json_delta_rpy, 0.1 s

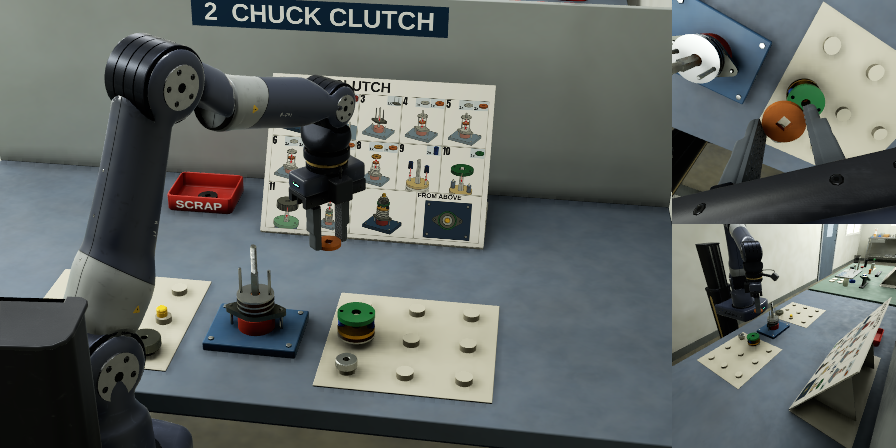R 424 -281 178, 0 -1 -100, 63 -78 1, 38. Base. Camera -1091 -385 1012, 88 5 -47, 6 -100 0

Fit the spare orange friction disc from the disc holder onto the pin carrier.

{"arm": {"position": {"x": -1.2, "y": 23.0, "z": 5.0}, "rotation": {"roll": -0.1, "pitch": -0.1, "yaw": 3.2}, "grip": 0.23}}
